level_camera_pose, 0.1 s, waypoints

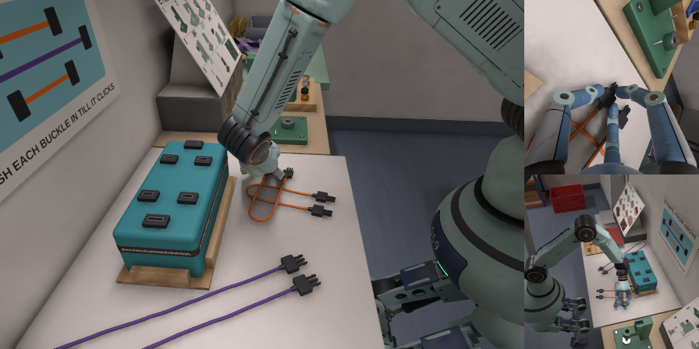R 9 476 664, 17 72 67, 93 -35 14, 23, tips 0 -21 147, 13 8 145, -18 13 147. Base. Camera 499, 0 61 80, 100 0 0
R502619416517572567593465514023t500500500i500500500m500500500 B500500500

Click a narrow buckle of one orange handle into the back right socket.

R502616416517572567593466514000t500517490i484491488m520485485 B499500500
